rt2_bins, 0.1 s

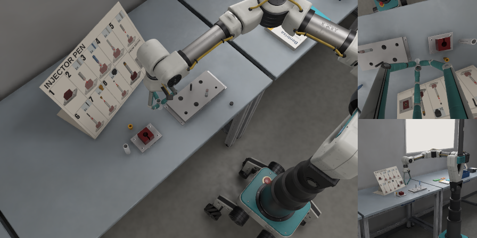R 575 170 112, 0 0 -100, 72 69 0, 12, tips 0 -10 198, 11 6 199, -12 7 199. Base. Camera 160 532 1208, 27 -30 -92, -75 -67 0

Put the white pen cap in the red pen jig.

0 124 145 128 128 128 137 255 128 128 128 128 128 128 128 128 128 128 128 128
